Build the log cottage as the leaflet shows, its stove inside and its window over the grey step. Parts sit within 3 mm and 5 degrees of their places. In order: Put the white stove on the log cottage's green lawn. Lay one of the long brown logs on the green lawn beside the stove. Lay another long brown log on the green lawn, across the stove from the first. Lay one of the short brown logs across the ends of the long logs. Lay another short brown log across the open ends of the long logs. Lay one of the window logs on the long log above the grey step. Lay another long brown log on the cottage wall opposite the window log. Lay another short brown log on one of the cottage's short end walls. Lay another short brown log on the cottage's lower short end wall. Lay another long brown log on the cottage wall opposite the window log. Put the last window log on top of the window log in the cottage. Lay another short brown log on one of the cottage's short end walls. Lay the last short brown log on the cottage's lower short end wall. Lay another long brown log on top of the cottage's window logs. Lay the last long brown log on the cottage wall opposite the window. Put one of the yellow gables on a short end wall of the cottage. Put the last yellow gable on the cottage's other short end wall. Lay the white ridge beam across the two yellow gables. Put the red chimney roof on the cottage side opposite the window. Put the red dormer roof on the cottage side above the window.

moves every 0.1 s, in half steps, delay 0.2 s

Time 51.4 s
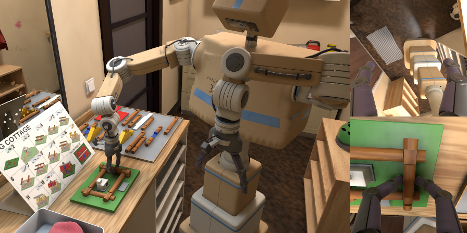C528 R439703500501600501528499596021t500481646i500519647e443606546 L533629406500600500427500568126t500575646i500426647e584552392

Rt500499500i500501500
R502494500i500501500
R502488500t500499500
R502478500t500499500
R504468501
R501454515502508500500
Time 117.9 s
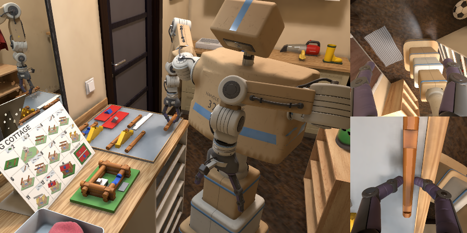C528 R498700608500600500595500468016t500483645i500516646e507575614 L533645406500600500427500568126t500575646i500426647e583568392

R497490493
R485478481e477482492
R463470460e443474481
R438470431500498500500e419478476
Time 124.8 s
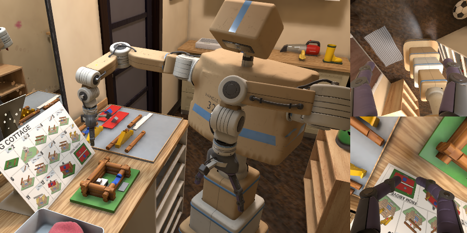C528 R410683526496600501518501402027t500478646i500521646e442595565 L533645406500600500427500568126t500575646i500426647e584568392

R482498574499560506500
R479498575499560506500
R480496574497558506500e515502527
R479496575497558506500
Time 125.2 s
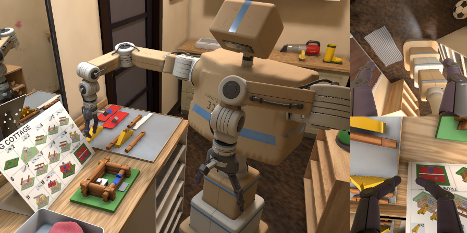C528 R405684543494600502473500404027t500478646i500521646e446598575 L533645406500600500427500568126t500575646i500426647e584568392

R482498574497558506500
R482498574497560506500
R480498574497558506500
R479498575497560506500
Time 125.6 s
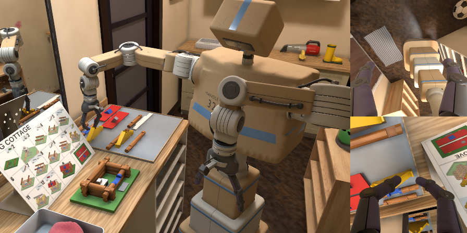C528 R400684559491600502434496425027t500478646i500521646e449599582 L533645406500600500427500568126t500575646i500426647e584568391

R480498574497558507500
R480500572497558507500
R480504572495558507500
R483514570495558507500
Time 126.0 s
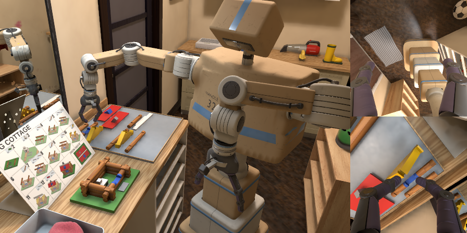C528 R394684576489599504408491462027t500478646i500521646e451600586 L533645406500600500427500568126t500575646i500426647e584568391

R483526568495560507500
R485540556495556507500
R487554546495552507500
R495552528497538506500
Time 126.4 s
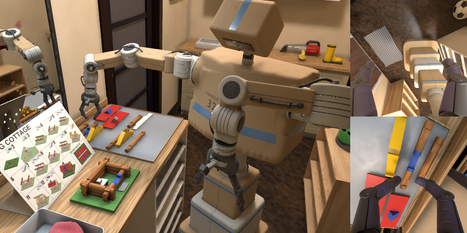C528 R390689590487599504401486506027t500478646i500521646e451601585 L533645406500600500427500568126t500575646i500426647e584568391

R500540512497522504500
R504522503
R504506499500502502500
R504496499
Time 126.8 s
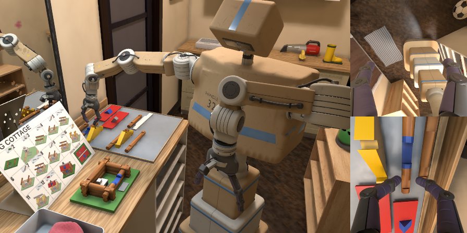C528 R388700596485599505406485531027t500478646i500521646e448607580 L533645406500600500427500568126t500575646i500426647e584568391

hold
hold
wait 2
R504494499
hold
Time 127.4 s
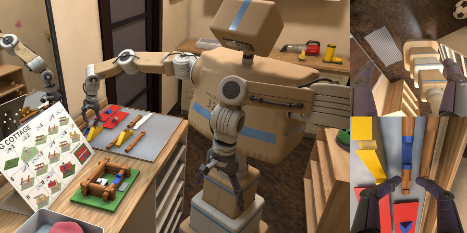C528 R388701596485599505406484531027t500478646i500521646e448608580 L533645406500600500427500568126t500575646i500426647e584568391

hold
hold
R506506499
R506518499
R506522499
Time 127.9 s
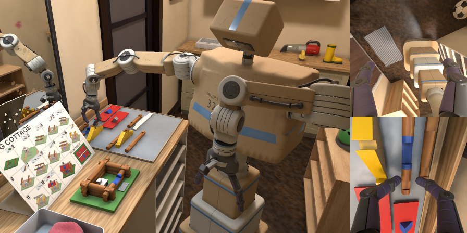C528 R388700596485599505406484531027t500478646i500521646e448608580 L533645406500600500427500568126t500575646i500426647e584568391

R504518499
R504512499e496512491
R504506499500500500500e496508491
Re497504493
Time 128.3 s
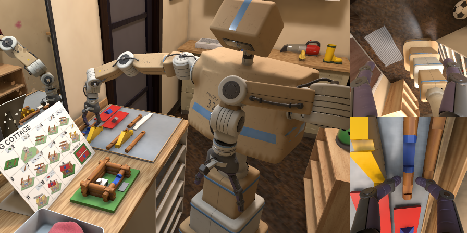C528 R388705596485599505406484531027t500478646i500521646e448611578 L533645406500600500427500568126t500575646i500426647e584568391

R504498501
hold
hold
Rt500504500i500496500
